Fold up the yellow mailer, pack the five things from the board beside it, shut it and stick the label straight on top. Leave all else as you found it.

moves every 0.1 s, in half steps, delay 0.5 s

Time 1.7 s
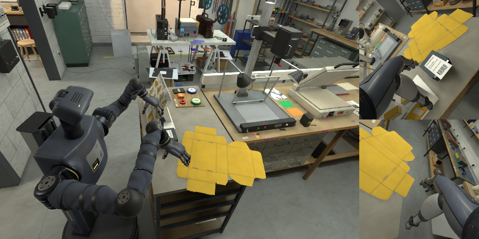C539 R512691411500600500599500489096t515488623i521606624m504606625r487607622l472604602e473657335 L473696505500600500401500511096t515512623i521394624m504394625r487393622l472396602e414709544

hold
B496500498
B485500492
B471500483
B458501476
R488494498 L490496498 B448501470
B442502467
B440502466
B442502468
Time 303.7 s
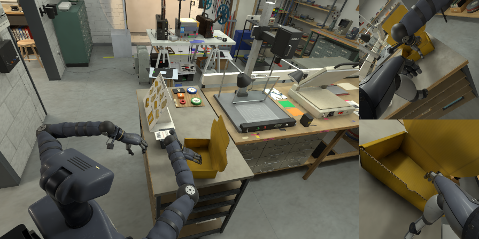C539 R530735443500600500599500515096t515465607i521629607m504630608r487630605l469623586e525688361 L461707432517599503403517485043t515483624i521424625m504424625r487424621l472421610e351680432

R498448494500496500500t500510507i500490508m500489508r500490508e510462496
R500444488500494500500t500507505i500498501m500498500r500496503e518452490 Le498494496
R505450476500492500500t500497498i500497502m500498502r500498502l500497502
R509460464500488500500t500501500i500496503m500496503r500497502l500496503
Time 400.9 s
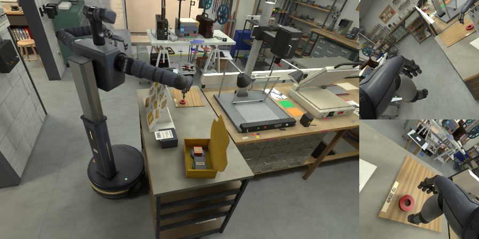C539 R527725614500600500494500600076t515502625i521592626m504592625r487593622l472594607e514644520 L389662679516599506407517467043t515483624i521424625m504424625r487424621l472421610e280633659

R502512500i500501500r500499500
R502520498t500505500i500499500m500499500
R500526498t500501500l500499500
R498530500t500505500i500498500m500498500
R500530500t500498500i500499500m500499500
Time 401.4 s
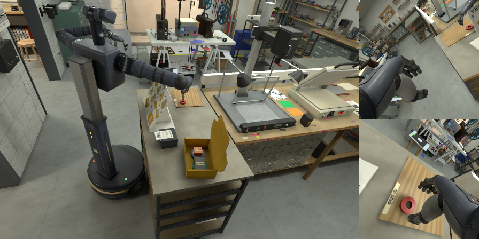C539 R526726614500600500493500600076t515502625i521592626m504592625r487593622l472594607e515644520 L389662679516599506407517467043t515483624i521424625m504424625r487424621l472421610e280633659

R500530500
R500530500
R500530500
R500530500
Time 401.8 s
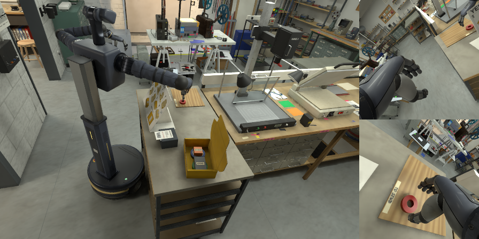C539 R526730614500600500493500600073t515504625i521592626m504592625r487592622l473593608e515646522 L389662679516599506407517467043t515483624i521424625m504424625r487424621l472421610e280633659

R500524500
R498518500
R500508500
hold
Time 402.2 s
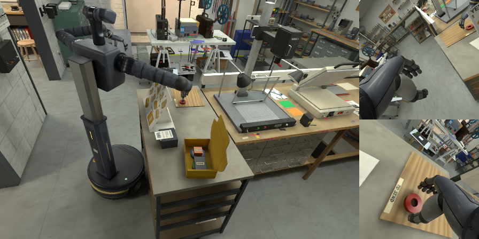C539 R526738614500600500493500600073t515503625i521591626m504591625r487592622l472593607e515649524 L389662679516599506407517467043t515483624i521424625m504424625r487424621l472421610e280633659

Rm500501500
hold
hold
hold
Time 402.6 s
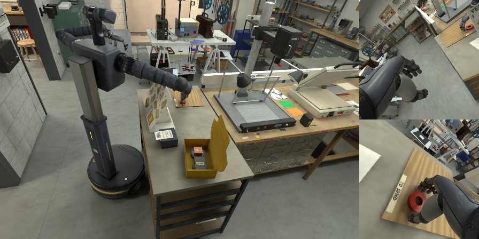C539 R526741614500600500493500600073t515503625i521591626m504591625r487592622l472593607e515651526 L389662679516599506407517467043t515483624i521424625m504424625r487424621l472421610e280633659

hold
R500502498
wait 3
Rt500507500i500493500m500492500r500492500l500486502
Rt500511500i500490500m500488500r500489500l500484502
Rt500511500i500490500m500488500r500489500l500492501
Rt500510500i500490500m500489500r500490500l500496500
Rt500502500i500495500m500495500r500495500
Rt500498499i500499499m500500501r500495500l500497500
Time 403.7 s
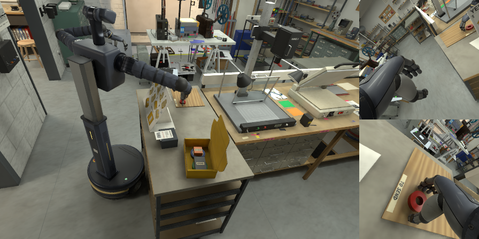C539 R526742614500600500493500600073t515503625i521591626m504592625r487592622l472592608e515651525 L389662679516599506407517467043t515483624i521424625m504424625r487424621l472421610e280633659

Rt501516497i500492498m500497499l500498500
Rt503535491i499484497m500492498
Rt504545485i499477495m500488497
Ri499476494m501487497
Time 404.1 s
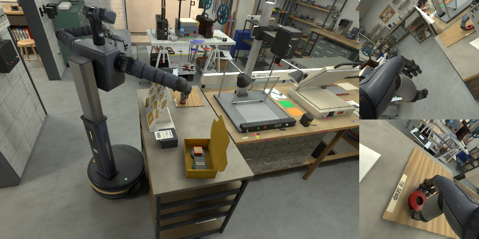C539 R526742614500600500493500600050t515514625i521578626m504579625r487577622l473578609e515651525 L389662679516599506407517467043t515483624i521424625m504424625r487424621l472421610e280633659

Rt504542485i499473493m501483496r500497500l500497500
R502494500t503537488i499475495m501484497
R502480500t502532491i499479496m501487498
R502464502t502526493i499482497m501489498r500496499
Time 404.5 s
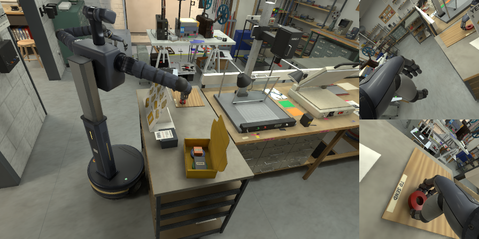C539 R526742614500600500493500600046t515518624i521578625m504579625r488574622l473576609e515651525 L389662679516599506407517467043t515483624i521424625m504424625r487424621l472421610e280633659

R502450500t501520496i499486498m501491498
R506440492500504500500t500515497i499489498m500493498r500498499
R516434480500510500500t500512498i499490499r500499500
R521436467500514500500i499491499
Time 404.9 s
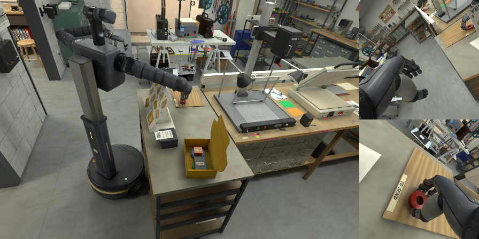C539 R527739614500600500494500600046t515518624i521578625m504579626r487572622l473573609e515650525 L389662679516599506407517467043t515483624i521424625m504424625r487424621l472421610e280633659

R525442463500516500500t501519497i500489498m501492499
R525444461500520500500t501527494i500485497m501491498
R523446457500520500500t502529493i499484497m501490498
R519452454500524500500t502529493i499484497m500489498r501498499l500499500
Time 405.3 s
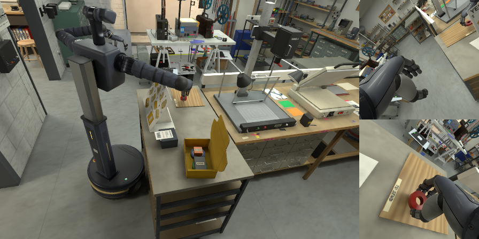C539 R529726611500600500498500600047t515516624i521577626m503578625r487571622l473573609e514644519 L389662679516599506407517467043t515483624i521424625m504424625r487424621l472421610e280633659

R515468448500530500500
R513482442500534500500t501527494l500499500e473482451
R511490438500536502500t501525495i499485498m501490498r500499500
R511490440500536502500t501523496i499486498m501491498
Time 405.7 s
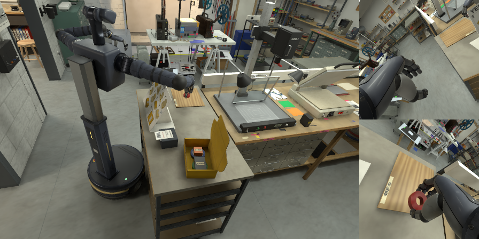C539 R534716603500600500511500599046t515516624i522576625m504578625r487571622l473573609e511638509 L389662679516599506407517467043t515483624i521424625m504424625r487424621l472421610e280633659

R511490440500538500500t501521496i499488498e469482457
R509492440498538500500t501519497i499489498m501492498
R509490442500538500500t500517497i499490498m501493498r500500501
R511492442500538500500
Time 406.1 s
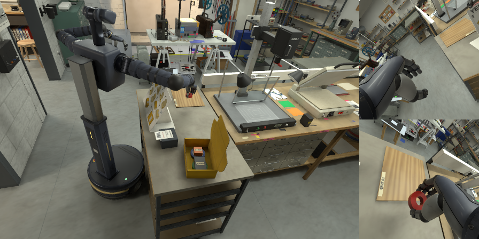C539 R536711591500600500535500594046t515516624i522576626m503578626r488570621l473572609e505633498 L389662679516599505407517467043t515483624i521424625m504424625r487424621l472421610e280635659

R513490442500538500500r500499500
R513492440500538500500t501520496i499489498m500492498r500500499
R511494438500538500500t501523496i499488498
R511494440498536500500t501524495i499487498m500491498r500498500
